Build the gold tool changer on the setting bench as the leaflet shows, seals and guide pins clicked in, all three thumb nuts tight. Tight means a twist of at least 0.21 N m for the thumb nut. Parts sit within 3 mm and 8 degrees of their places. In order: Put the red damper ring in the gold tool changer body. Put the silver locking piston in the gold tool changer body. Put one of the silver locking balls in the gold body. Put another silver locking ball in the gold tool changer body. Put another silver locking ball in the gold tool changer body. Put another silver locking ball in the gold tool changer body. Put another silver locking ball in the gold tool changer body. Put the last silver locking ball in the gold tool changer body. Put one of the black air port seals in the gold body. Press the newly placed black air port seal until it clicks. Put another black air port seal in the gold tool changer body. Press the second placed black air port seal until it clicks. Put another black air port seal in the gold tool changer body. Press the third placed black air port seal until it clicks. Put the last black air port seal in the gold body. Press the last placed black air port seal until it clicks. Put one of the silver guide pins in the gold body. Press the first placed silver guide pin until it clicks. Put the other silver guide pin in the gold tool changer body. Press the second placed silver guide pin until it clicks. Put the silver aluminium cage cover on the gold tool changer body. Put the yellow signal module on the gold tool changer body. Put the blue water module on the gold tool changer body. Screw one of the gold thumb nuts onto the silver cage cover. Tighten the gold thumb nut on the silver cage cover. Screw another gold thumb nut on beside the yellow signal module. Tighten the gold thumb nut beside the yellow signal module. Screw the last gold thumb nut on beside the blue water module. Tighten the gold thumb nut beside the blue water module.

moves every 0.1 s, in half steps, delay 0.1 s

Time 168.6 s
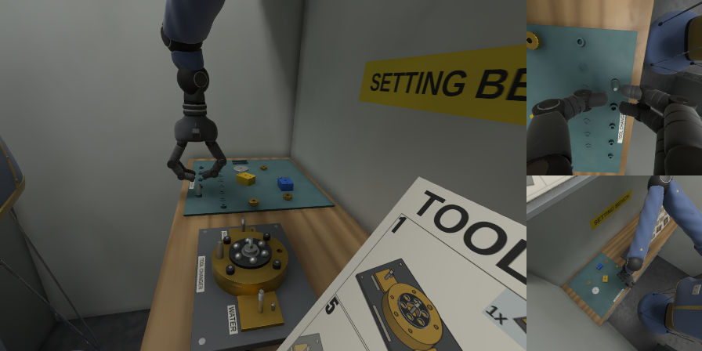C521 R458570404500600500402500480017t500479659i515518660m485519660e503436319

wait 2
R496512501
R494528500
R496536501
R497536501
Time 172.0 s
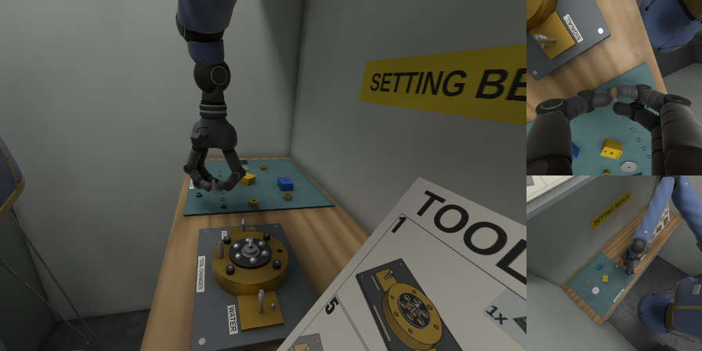C521 R476568381500600501408500540004t500484658i515513661m485509660e507438289

R573484405498574499500e489520374
R574484403498574499500e483524377
R573484405498572499500e478524385
R573484405498572499500e474528390
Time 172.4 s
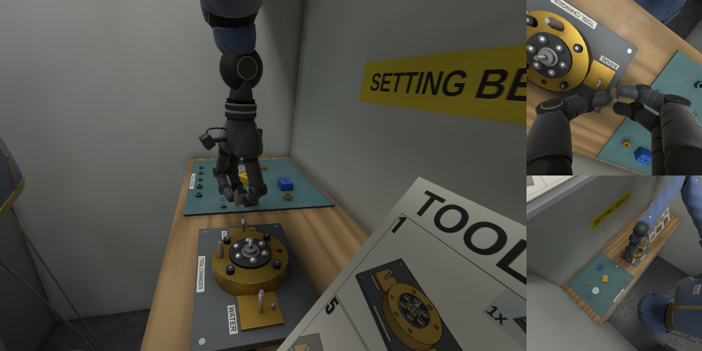C521 R493565360500600501444499583004t500484658i515513661m485509659e504442261

R570486413498568499500i500496498e474528403
R564492419498562499500e475530418
R555502433496554499500e482530434
R540510449497540497500e489528455
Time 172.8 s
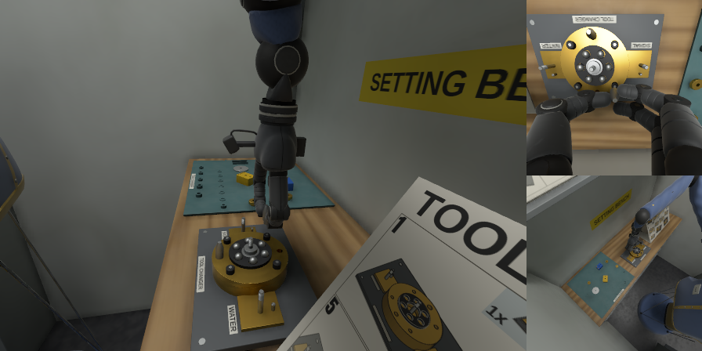C521 R508563341499600501491499600004t500484658i515513661m485509659e498448238

R527518467499526497500e494522476
R512520485498514499500
R504516495
R498508499
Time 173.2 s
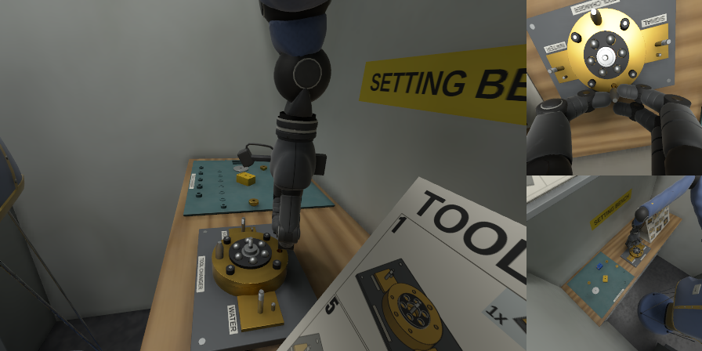C521 R514567334500600500509500600004t500484658i515513661m485509659e497453232

hold
R497498501501500498500
hold
hold
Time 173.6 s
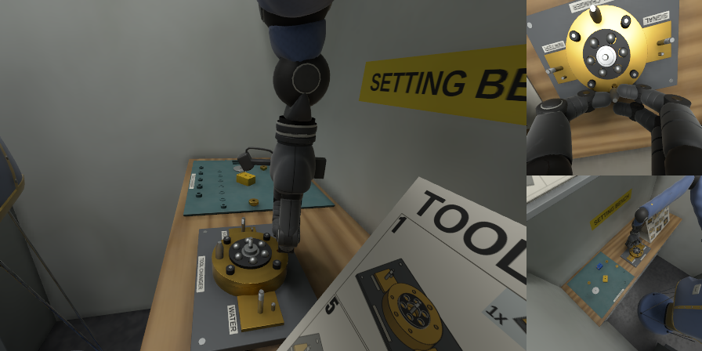C521 R514568334500600500509500600004t500484658i515513661m485509659e497453232

hold
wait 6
R496500501503500503500
R494506500507500505500
R496512499508500503500
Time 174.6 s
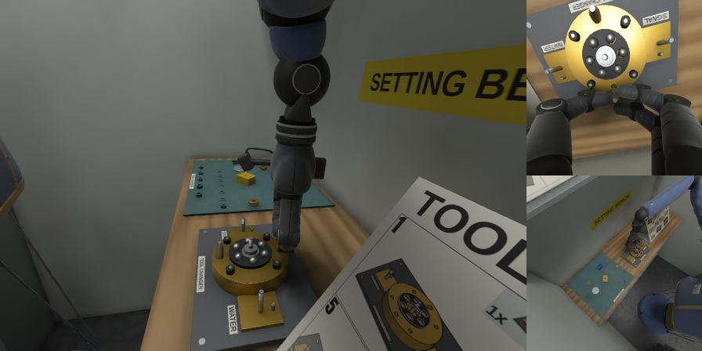C521 R514569334499600501509499600004t500484658i515513661m485509659e497454231

R496514499
R497510501
R497506503
hold
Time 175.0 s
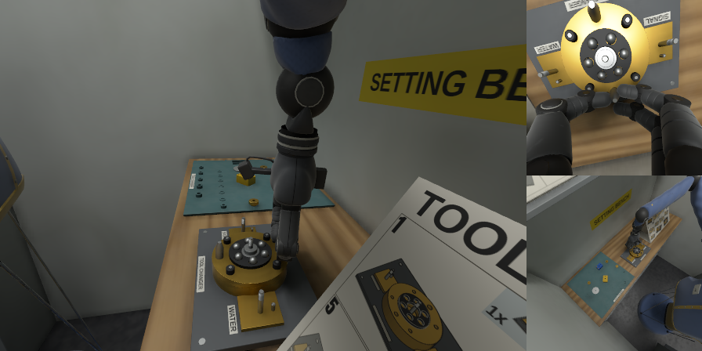C521 R514572334498600504509496600004t500484658i515513661m485509659e496457228

hold
hold
hold
hold
